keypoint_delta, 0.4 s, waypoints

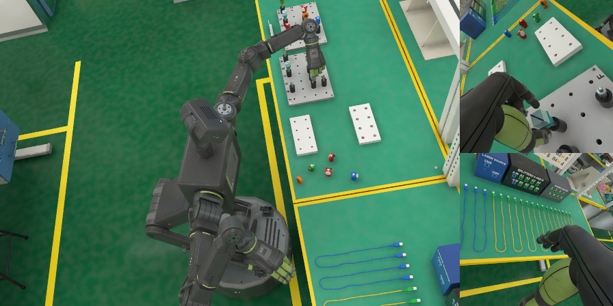R -128 1418 495, 0 100 0, 88 0 -48, 96, tips 15 -12 123, 21 106 124, 4 106 125, -13 107 122, -28 104 102. L 71 1645 1450, 0 100 0, -11 0 99, 20, tips 15 -22 125, 15 -71 126, 6 -43 71, -10 -41 62, -21 -39 56. Camera 1750, -16 83 54, 98 19 0

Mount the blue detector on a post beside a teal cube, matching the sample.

R500500500 L504467483500500495499500504t500500500i500500500m500500502r500499502l500500502
